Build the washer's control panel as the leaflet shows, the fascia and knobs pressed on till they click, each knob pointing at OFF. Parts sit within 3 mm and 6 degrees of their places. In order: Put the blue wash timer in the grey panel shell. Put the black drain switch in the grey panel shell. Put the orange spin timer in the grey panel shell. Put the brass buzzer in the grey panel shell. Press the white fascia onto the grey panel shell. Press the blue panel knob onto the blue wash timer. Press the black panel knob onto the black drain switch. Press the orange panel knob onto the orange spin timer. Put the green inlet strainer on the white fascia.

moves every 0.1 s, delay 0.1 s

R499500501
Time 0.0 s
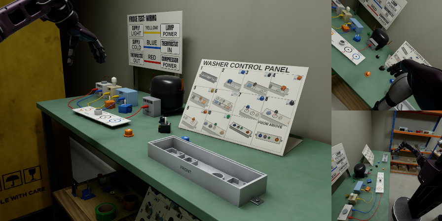C515 R439520482501600500573499568080t513490603i518589604m503589605r489590602l476588586e380507422

hold
Ri501500500r500491501l500498501
Rm501500500r500464495l502480506
Ri502500500m502500500r502446473l505455497
Rr502456456l506448473
Rl504466460
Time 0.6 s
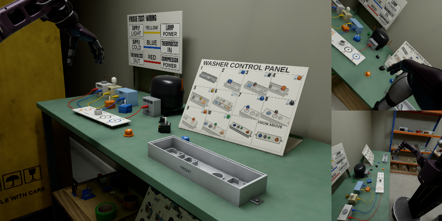C515 R439520482501600501573499568080t513490603i519589604m505589605r490544588l479555589e380507422

hold
Rl500500487
Rr500500498l501500498
R500505495501504499500r500500498l500500498
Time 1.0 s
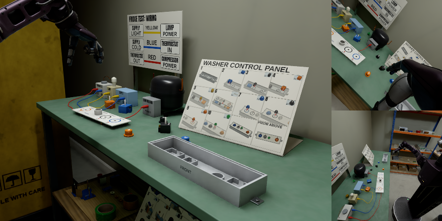C515 R439520482501600501573499568080t513489603i520589604m505589605r491533559l482532552e380507422

R501513486503511498500e482517493
R501522475505518496500r500500498e471525491
R501528469507522495500
R501527471506521495500
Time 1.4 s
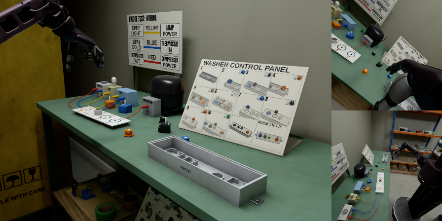C515 R440525476504600504582494558080t513489603i520589604m505589605r491533557l482533551e374513420

R500520478505516496500r500500499
R500511488503510497500e485515500
R500505496
hold
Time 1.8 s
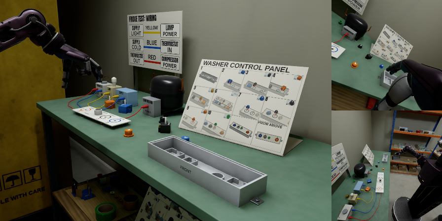C515 R440533466512599510592486536080t513489603i520589604m505589605r491533556l482532550e362521418

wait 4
R500499502
hold
hold
R500500502
B501501503
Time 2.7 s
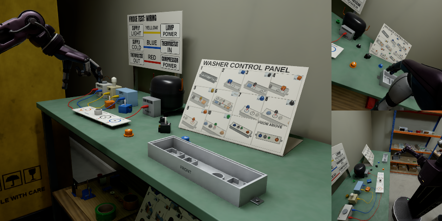C515 R440534466512599510592485535080t513489603i520589604m505589605r491533556l482532550e362522418

B504505512
B507510525
B510515538
B513519548
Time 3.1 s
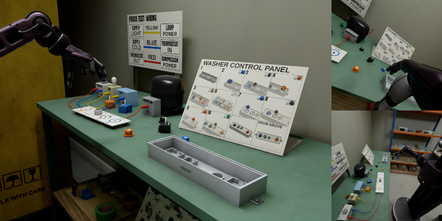C515 R442534480511599511590485542080t513489603i520589604m505589605r491533556l482532550e367522427

B515522557
B517526566
B519528572
B520530575
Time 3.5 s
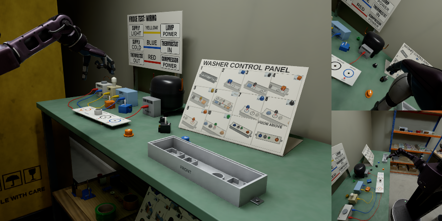C515 R442534520509599513580485558080t513489603i520589604m505589605r491533556l482532550e378522453

B520531577
B520531577
B519529574
B518527569
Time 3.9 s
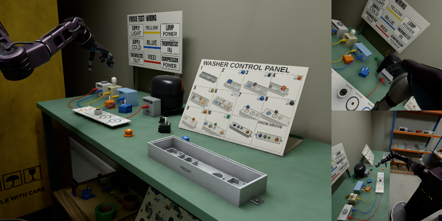C515 R432534567506599514565485575080t513489603i520589604m505589605r491533556l482532550e385522487

B516525563
B514522554
B512517544
B509512532
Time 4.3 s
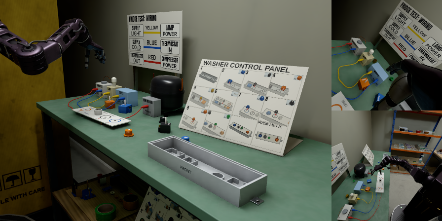C515 R417534598504599515551485585080t513489603i520589604m505589605r491533556l482532550e385522512

B505507520
R500500499500500500500
hold
R499499499
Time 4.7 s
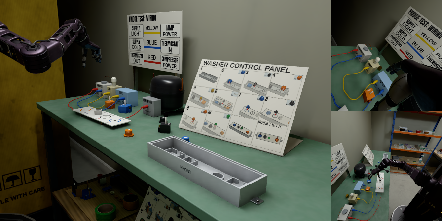C515 R414534604503599515548486586080t513489603i520589604m505589605r491533556l482532550e384522518

hold
hold
hold
hold
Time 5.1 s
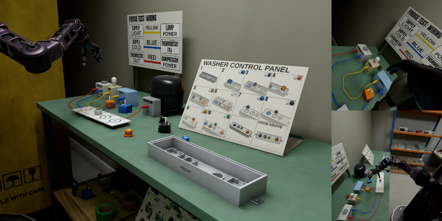C515 R414534604503599515548486586080t513489603i520589604m505589605r491533556l482532550e384521517

R500502500500501500500t500501500i500499500m500499500
R506510499500508501500t500512501i500492501m500488500
R513520498500516502500
R520526496500524503500t500507501i500493501m500495500
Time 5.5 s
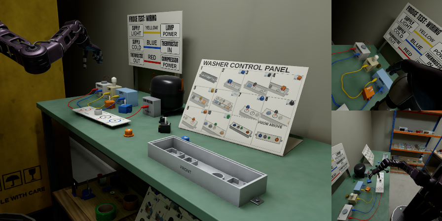C515 R417538603503599515558486581070t513498604i520582605m505580605r491533556l482532550e384523517

R524526494500529504500i500499500m500499500
R527522493500531504500t500508501i500495501m500496500r500501499l501500499
R528519493500531503500t500501500i500497500m500498500
R528518494501532503500t500510501i500495501m500495500
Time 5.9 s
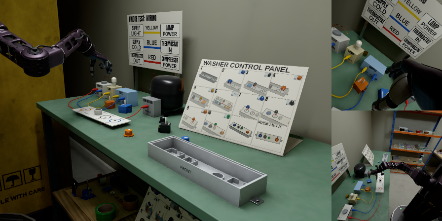C515 R428548599503599514586490550061t513504605i520578606m505577605r491534555l482533550e384525519

R527520494501532503500t500497499i500500499m500501500e507503513
R526525493502532504500l500500501e508501514
R525531493502532503500
R525538494502532503500e509501517
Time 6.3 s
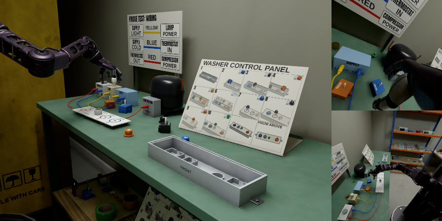C515 R439558595504599515600495507063t513502604i520577605m505578605r491534555l482533550e387527525

R525540496502531503500e512495520
R523531496503528502500e513491520
R520519496503525502500e513487519
R515508497502520501500e511488516
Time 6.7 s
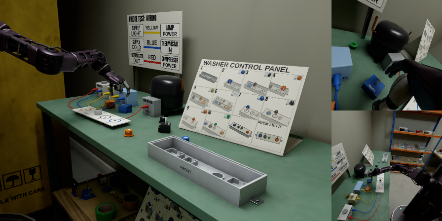C515 R449571592506598517594500467064t512501604i520578605m505578605r491534555l482533550e392524532

R510501498501514501500e509488513
R505499500501508500500
R501499500500503500500
hold
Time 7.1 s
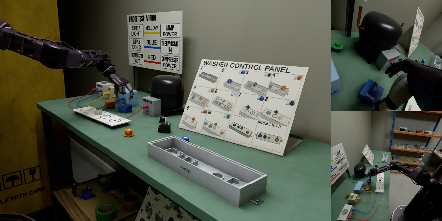C515 R452572592508598517589501454064t512501604i520578605m505578605r491534555l482533550e394521536

hold
R499499501
R499506503t500505501i500497501m500498500
R499520506t501515500i500492500m500493499r500500499l500500498
R500528508t500506501i500497501m500498500r500499500l500500499
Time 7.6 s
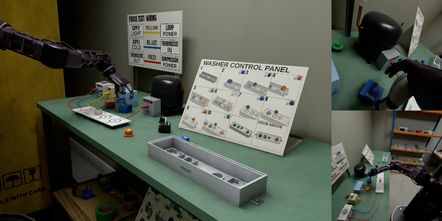C515 R452574592507598517589501455061t513503605i520576605m505577605r491534555l482533550e395521537

R500527506t501516499i500492500m500493500r500500499l500501498e504500512
R500518504t499494500i500502500m500501501r500500501l500500501
R499508501m500501500
hold
